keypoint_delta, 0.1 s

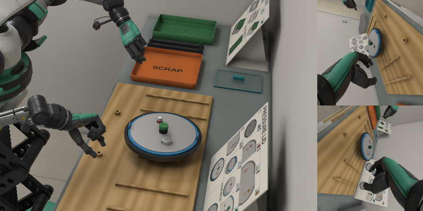R -118 932 1191, 60 76 -23, 37 -1 93, 24, tips 15 20 124, 15 74 126, 6 43 74, -10 40 66, -21 40 59. L -9 933 1761, 63 78 2, -3 0 100, 40, tips 15 -19 124, 24 -74 126, 6 -73 125, -10 -40 66, -22 -39 59. Base. Camera 1149, 3 55 84, 100 -6 0

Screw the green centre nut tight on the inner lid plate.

R500500500499500496502500504t500500500i500500500m500501500r500500499l500500499 L494500516504497501504498502t500500500i500500500m500499500r500500499l500500500 B500500500
